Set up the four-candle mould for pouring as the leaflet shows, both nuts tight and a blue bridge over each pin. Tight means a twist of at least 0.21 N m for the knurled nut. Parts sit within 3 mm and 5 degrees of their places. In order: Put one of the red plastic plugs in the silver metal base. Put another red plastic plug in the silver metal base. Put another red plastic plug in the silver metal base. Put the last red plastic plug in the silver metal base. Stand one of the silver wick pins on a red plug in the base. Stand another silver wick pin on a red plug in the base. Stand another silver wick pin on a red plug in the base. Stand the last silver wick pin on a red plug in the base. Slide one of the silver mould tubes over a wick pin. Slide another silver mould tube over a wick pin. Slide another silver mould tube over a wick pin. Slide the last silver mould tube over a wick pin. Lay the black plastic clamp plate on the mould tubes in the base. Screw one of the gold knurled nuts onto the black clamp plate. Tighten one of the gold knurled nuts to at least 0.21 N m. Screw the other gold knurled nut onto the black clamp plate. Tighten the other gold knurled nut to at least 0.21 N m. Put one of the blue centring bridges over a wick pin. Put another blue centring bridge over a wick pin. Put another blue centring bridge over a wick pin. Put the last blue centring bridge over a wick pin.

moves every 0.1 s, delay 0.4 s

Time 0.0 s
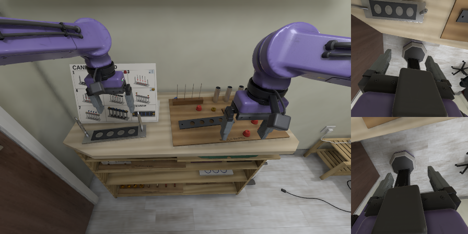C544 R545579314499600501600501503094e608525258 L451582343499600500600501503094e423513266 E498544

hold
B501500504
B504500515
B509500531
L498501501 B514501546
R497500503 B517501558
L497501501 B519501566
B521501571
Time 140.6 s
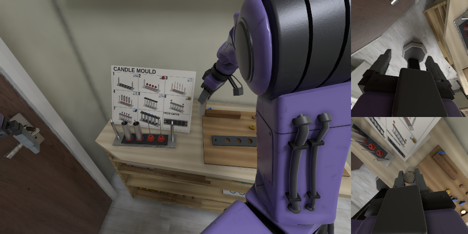C543 R523591373473594521561500579030e525509283 L398582299499600500583501556094e416513219 E466543

R427481484499476500500e490504501
R427484484499476501500e487506505
R429490485499477501500e489507511
R441504487500481501500e494506515
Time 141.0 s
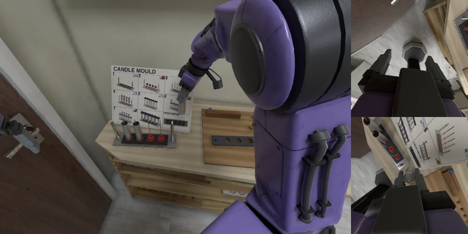C543 R500586368468594514539500592030e524509281 L398582299499600500583501556094e416513219 E466543

R456518489500485501500e500504517
R474529493e501503515
R487536495
R494544497
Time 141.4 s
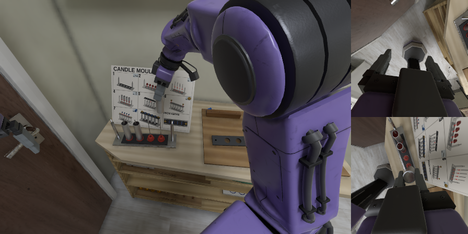C543 R478581364466594505515500599030e520511283 L398582299499600500583501556094e416513219 E466543

R498551499
R499556499e488511516
R500556500
R500548500
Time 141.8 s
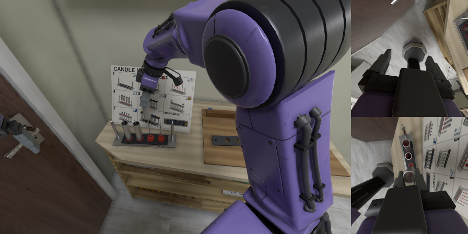C543 R469590361465594501505501600030e520512287 L398582299499600500583501556094e416513219 E466543

R501538499
R501524499
hold
R500504499
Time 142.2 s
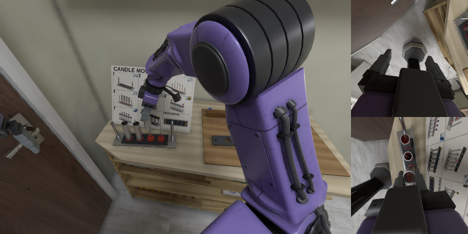C543 R469607361465594501505501600030e517516293 L398582299499600500583501556094e416513219 E466543

hold
hold
hold
hold
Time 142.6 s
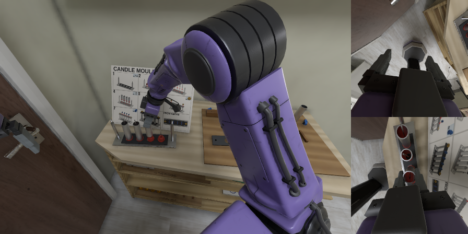C543 R469615361465594501505501600030e516517295 L398582299499600500583501556094e416513219 E466543

R500501500
R501503500
R502505500
R502507500
R502507500
R501507500
R501507500
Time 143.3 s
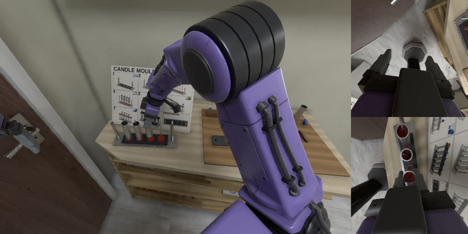C543 R469616361465594501505500600030e516517296 L398582299499600500583501556094e416513219 E466543

R500507501
R500508501
R500508501
R500508500
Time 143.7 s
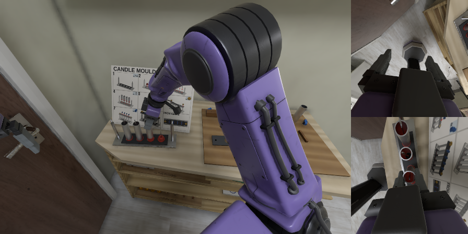C543 R469618361465594501505501600030e515518297 L398582299499600500583501556094e416513219 E466543

R500507500
hold
hold
hold
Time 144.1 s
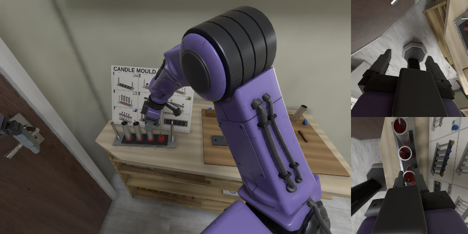C543 R469620361465594501505501600030e515519298 L398582299499600500583501556094e416513219 E466543

R500500500500500500515
hold
hold
R500494500e498499495
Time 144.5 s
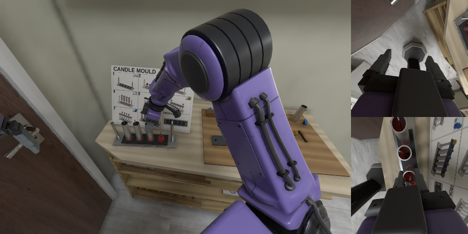C543 R469622361465594501505501600030e515519299 L398582299499600500583501556094e416513219 E466543

R501484499
R500470499
R501459499
R514459499500504500500
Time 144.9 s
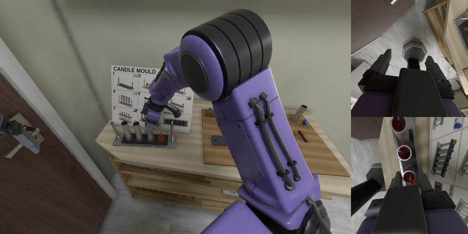C543 R469622361465594501505501600045e515519299 L398582299499600500583501556094e416513219 E466543

R533467498500509500500e516483476
R553480498500515500500
R566492498500519500500
R572500500499521500500
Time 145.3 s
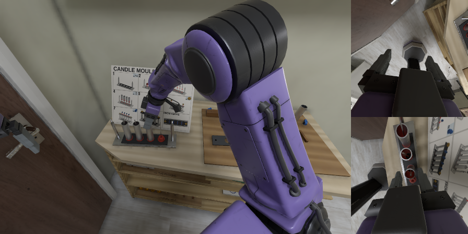C543 R470611361465594502506500600045e517516294 L398582299499600500583501556094e416513219 E466543

R575503500499522500504e520489487
R577505501499522499500
R578505502500522499497
R579505502500522499500
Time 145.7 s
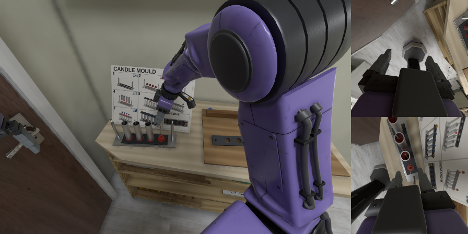C543 R488606361465593508524500597045e524510287 L398582299499600500583501556094e416513219 E466543

R580504502500522499500e517495498
R581503505500523499500e507499502
R581502508500523499500e495504509
R580502512500523499500e491507517
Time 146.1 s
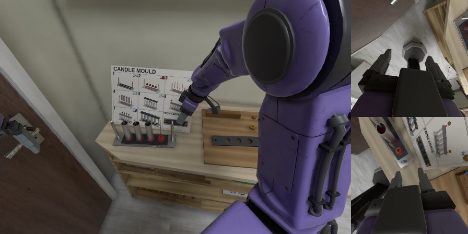C543 R512608362468593516546501589046e531508284 L398583299499600500583501556094e416513219 E466543

R579501514500523499504e491509525
R579501516500523499500e493512532
R580501518500523499500e500512536
R579500519500522499497e510512536
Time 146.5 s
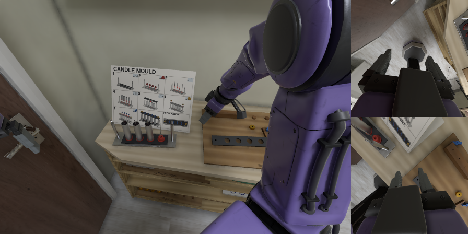C543 R537608364473593523566501575046e532508286 L398582299499600500583501556094e416513219 E466543

R578499520500522499500e519511534
R577498519500522499500e525511532
R577498519500523499500e528512531
R577498520500523499500e530514531
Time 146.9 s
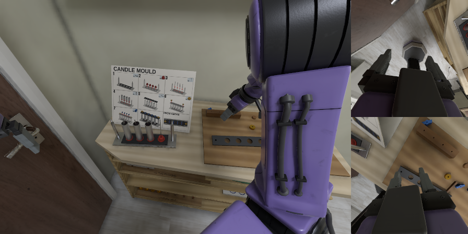C543 R561608369479594528582502557047e532511296 L398582299499600500583501556094e416513219 E466543

R578498520500523498500e532516530
R578499520500523498505e534519530
R579499520501523499500e536521529
R579500520501523499500
